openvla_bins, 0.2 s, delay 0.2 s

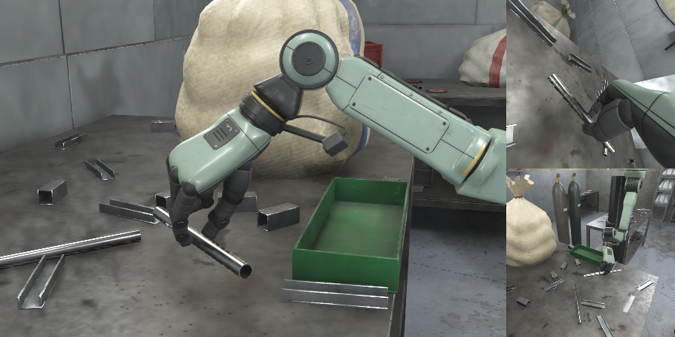R -68 83 812, -18 80 57, -85 16 -50, 1, tips 20 46 148, 21 79 150, 8 53 77, -13 50 68. Camera 373, -1 -96 -26

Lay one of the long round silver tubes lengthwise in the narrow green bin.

155 121 146 128 153 142 0 129 130 127 129 126 127 128 128 128 128 128 128
